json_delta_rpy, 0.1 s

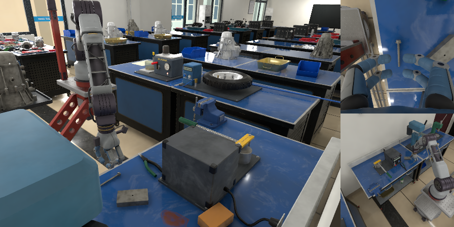R -87 -577 897, 0 0 -100, -2 -100 0, 22, tips 18 -19 131, 18 19 131, -18 19 131, -18 -19 131. Camera -492 -1247 1456, 68 60 -41, 67 -74 2

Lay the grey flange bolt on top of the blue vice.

{"arm": {"position": {"x": -0.3, "y": -2.1, "z": -9.8}, "grip": 0.18}}
